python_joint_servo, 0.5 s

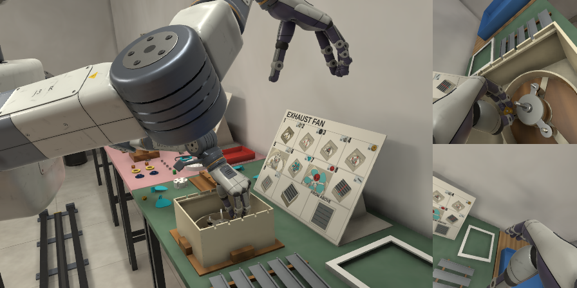R joints 101 29 -66 86 -114 99 -129, 622 -123 1260, 0 0 -100, 100 0 0, 96, tips 15 -12 123, 21 106 124, 4 106 125, -13 107 122, -28 104 102. L joints 39 44 -54 107 56 -56 -10, 525 132 863, 11 3 -99, -54 84 -3, 9, tips 15 -34 124, 24 -57 125, 7 -58 126, -10 -40 59, -21 -40 53. Torso joints 729. Base. Camera 353 -762 1346, 14 95 -29, 98 -17 -8
right.servo_j([1.756, 0.501, -1.146, 1.506, -1.988, 1.720, -2.255])
right.gripper.move(0.096)
right.move_thumb(0.015, -0.012, 0.123)
right.move_index(0.021, 0.106, 0.124)
right.move_middle(0.004, 0.106, 0.125)
right.move_ring(-0.013, 0.107, 0.122)
right.move_little(-0.028, 0.104, 0.102)
left.servo_j([0.674, 0.775, -0.941, 1.859, 0.979, -0.974, -0.173])
left.gripper.move(0.009)
left.move_thumb(0.015, -0.034, 0.124)
left.move_index(0.024, -0.057, 0.125)
left.move_middle(0.007, -0.058, 0.126)
left.move_ring(-0.010, -0.040, 0.059)
left.move_little(-0.021, -0.040, 0.053)
torso.move(0.729)
base.move(0.000, 0.000, 0.000)

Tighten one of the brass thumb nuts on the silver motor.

right.servo_j([1.756, 0.502, -1.146, 1.505, -1.987, 1.719, -2.256])
left.servo_j([0.949, 0.565, -1.054, 1.306, 1.711, -1.474, -1.438])
left.gripper.move(0.000)
left.move_thumb(0.017, -0.049, 0.119)
left.move_index(0.022, -0.049, 0.122)
left.move_middle(0.006, -0.048, 0.121)
left.move_ring(-0.010, -0.042, 0.056)
left.move_little(-0.021, -0.042, 0.051)
